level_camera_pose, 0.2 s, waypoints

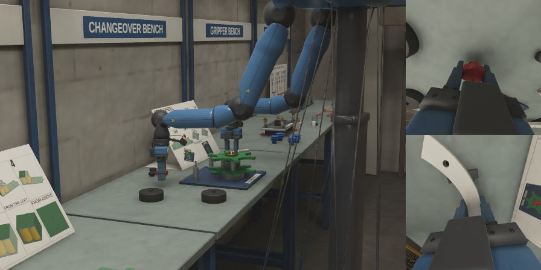R 132 542 2585, 0 100 0, -93 0 37, 32. L -168 528 2107, 0 100 0, -1 0 100, 46. Base. Camera 571, 0 17 99, 100 1 0
R533636896500600500407500537032 L458632777500600500499500600046 B500500500

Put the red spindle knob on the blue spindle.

R533636896500600500407500537000 L463623778500600500472500596036
